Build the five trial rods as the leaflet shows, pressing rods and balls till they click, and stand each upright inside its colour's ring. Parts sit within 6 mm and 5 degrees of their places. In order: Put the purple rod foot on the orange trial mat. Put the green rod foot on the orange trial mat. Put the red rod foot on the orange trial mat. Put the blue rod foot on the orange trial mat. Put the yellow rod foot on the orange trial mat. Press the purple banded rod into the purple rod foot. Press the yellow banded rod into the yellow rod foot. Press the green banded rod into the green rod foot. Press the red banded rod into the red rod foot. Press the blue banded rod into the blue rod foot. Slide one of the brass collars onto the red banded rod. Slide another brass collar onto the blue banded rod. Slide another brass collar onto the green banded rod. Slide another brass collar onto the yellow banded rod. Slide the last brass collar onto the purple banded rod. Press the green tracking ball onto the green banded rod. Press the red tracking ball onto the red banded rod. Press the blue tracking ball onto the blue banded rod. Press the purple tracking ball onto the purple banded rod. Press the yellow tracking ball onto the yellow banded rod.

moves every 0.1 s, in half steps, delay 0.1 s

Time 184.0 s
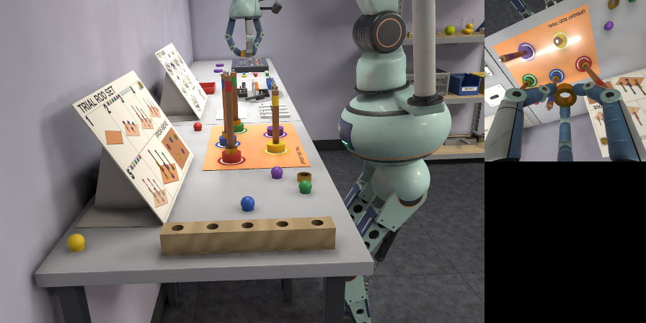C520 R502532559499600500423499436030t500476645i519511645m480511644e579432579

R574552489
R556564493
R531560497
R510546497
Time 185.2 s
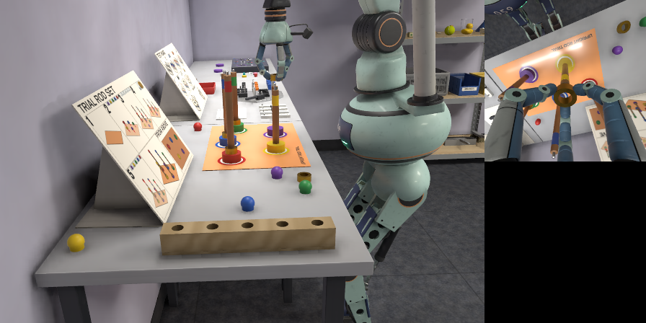C520 R520549557500600500423500436030t500477645i519511645m481511644e583431579

R494524504
R495528502
R497526501
R500522500
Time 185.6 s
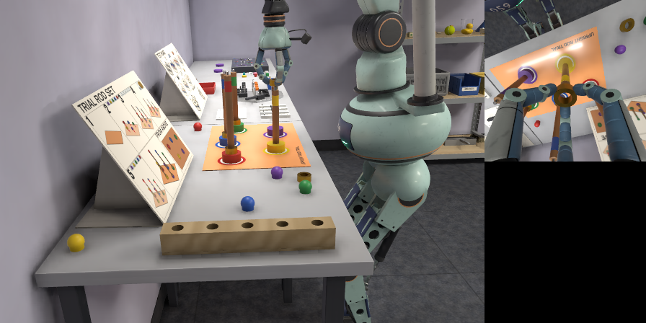C520 R519553557500600500423501436030t500477645i519511645m481511644e580432578

R500516500
R500512500
R500512500
hold
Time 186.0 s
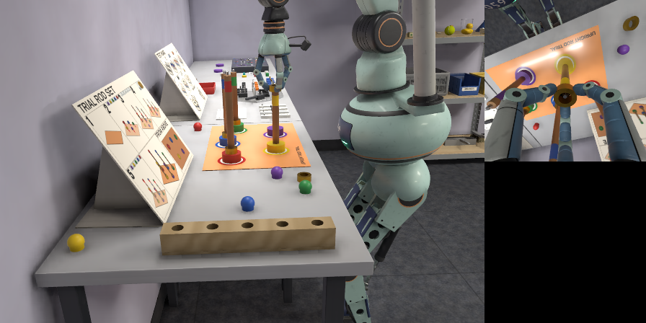C520 R519557557500600500424500436030t500477645i519511645m481511644e577433577

hold
hold
R500510500502500501500t500506498i489495496m510496497
R500520500506500502500t500504499i491497497m507498498
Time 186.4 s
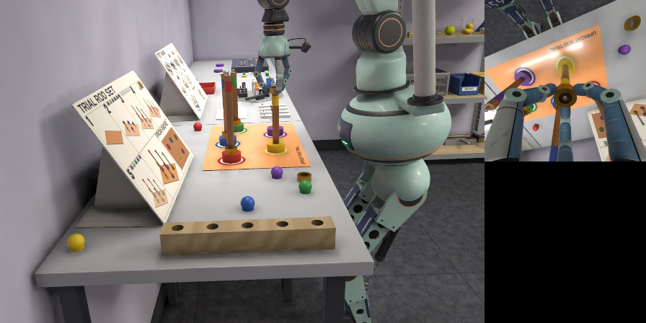C520 R519558557500600500424500436030t500477645i519511645m481511644e576433577

R503524499518500503500t500502500i493498498m505499499
R501524496528500504500t500501500i495499498m504500499
R500524494534500506500t500500499i496499499m503500499
R501526496536500507500t500499500i497499499m503500499
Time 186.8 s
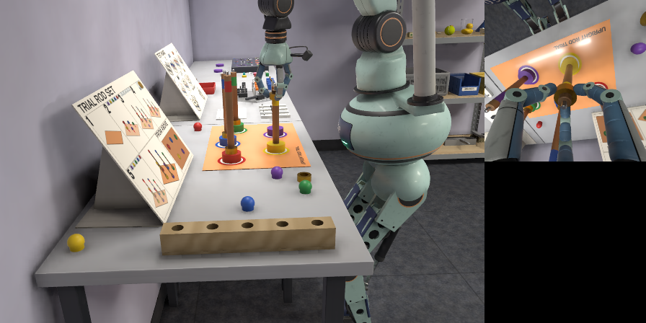C520 R519563557498599513423507436031t500476645i519512645m480512645e571434574

R501526496534500506500
R501528496534500506500i498499499m502500499
R501528496534500506500
R501528498532500506500
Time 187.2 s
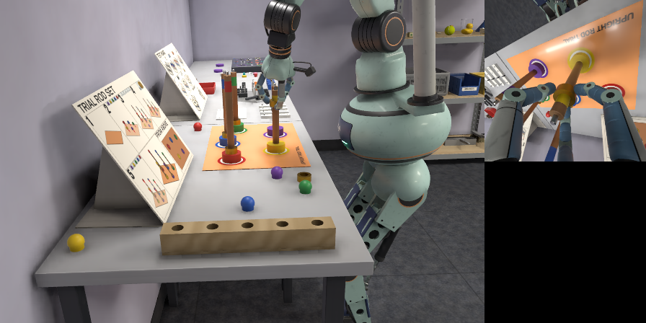C520 R519568557494592538423520439033t500474645i520513645m479513645e562439564

R500536500524500505500i498499500
R500546500514500503500t500499500m502500500
R502552501i497498499
R502556501t500502500m501498500
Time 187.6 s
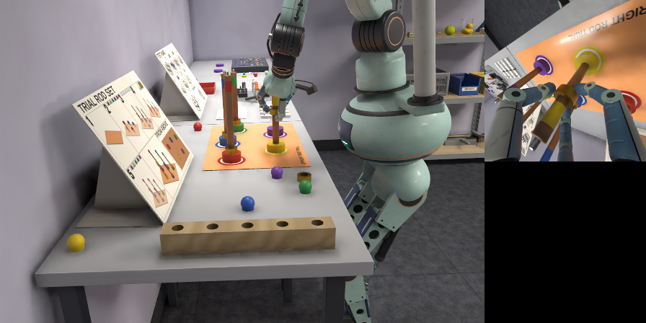C520 R519576557491584554422527444033t500474646i520513645m480513645e553447553

R500556500t500502500i499498500
R500554500
R500542500t500502500i498498500m502498500
R500530500
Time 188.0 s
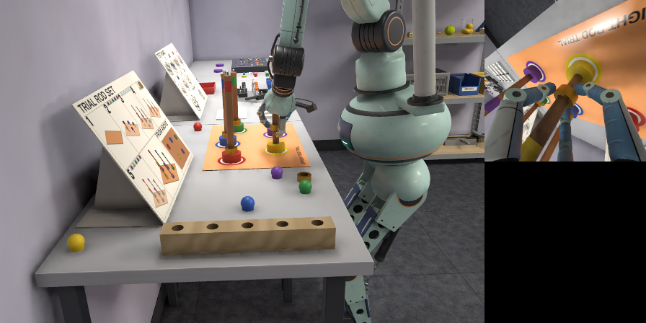C520 R519588557491584554422528444032t500475646i519512646m479512646e545455546

R500520500
R500518500m502499499
hold
R500504500
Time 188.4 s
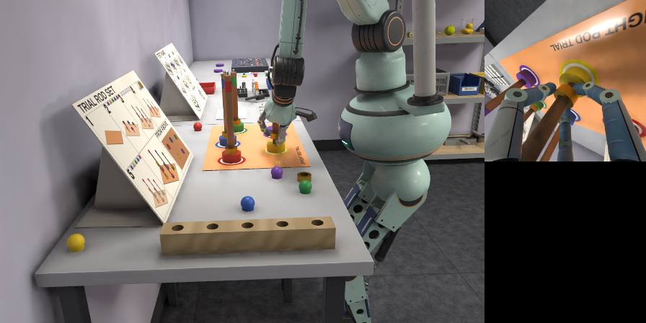C520 R519593557491584554422528444031t500475646i519511646m480512646e542459544

Ri498500499
hold
Ri499500500
R500498500t500501500m501500500
R500496500t500499500i501500500m499501500
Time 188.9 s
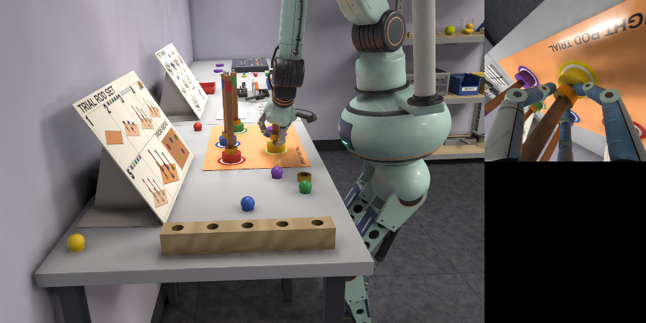C520 R519594557491584554422527444031t500475646i519511645m479512646e542459544

R500496500t500496500i503501500m497502500
R501494498t500494500i504502500m495502500
R501494496t500494500i508505500m494503500
R501496496i509505500
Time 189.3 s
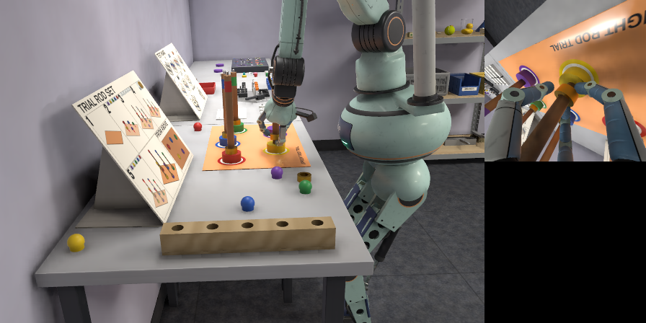C520 R519593556491584554422527444040t500470646i523513646m476514646e542458544

R499498497t500498500i508504500m497502500
Ri506503501
R500500500
hold
R501498496
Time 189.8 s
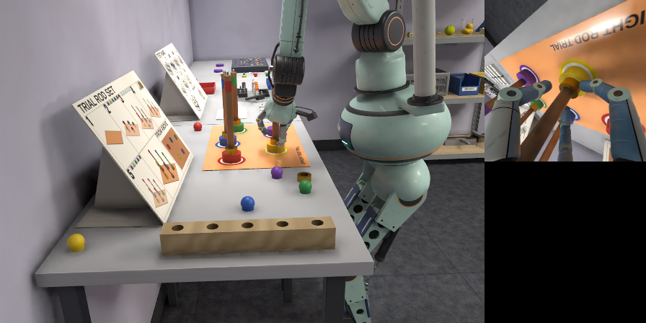C520 R519592556491584554422527444050t500467646i529517646m472516646e543458544

R504486482
R506472466i503502501
R509460454i499499500
R508454450t500499500i498499500m499500500
